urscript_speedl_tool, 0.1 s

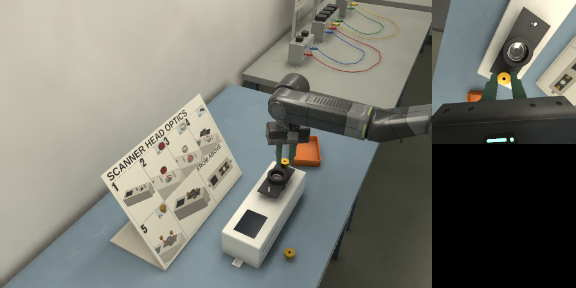R 176 722 842, 1 100 0, -100 1 -6, 24. Base. Camera 1666, -2 62 79, 100 3 0

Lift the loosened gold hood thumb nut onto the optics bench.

speedl(in_tool([0.001, 0.000, -0.006, 0.00, 0.00, -2.20]), a=5)
rq_move(254)
set_base([0.000, 0.000, 0.00])
